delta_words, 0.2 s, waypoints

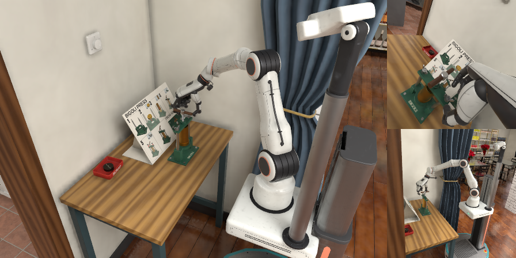R -37 820 1371, -2 100 0, -99 -2 10, 38, tips 21 25 167, 22 108 168, 9 61 103, -14 57 90, -31 56 82. Base. Camera 1889, 0 55 83, 100 0 0

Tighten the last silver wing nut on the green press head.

R left 7 up 2 near 2 tipaway 0 open 10t502493510i500505510m500500502r500500503l501500503 B500500500
